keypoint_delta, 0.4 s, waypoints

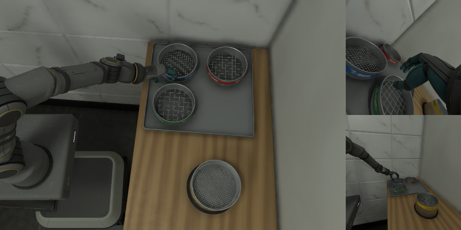R -25 825 444, 36 93 7, 91 -37 21, 35, tips 12 15 104, 18 63 105, 4 63 106. Camera 943, 0 94 35, 100 0 0

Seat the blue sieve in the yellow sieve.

R481532585494499506483506517t500500500i500500500m500500500
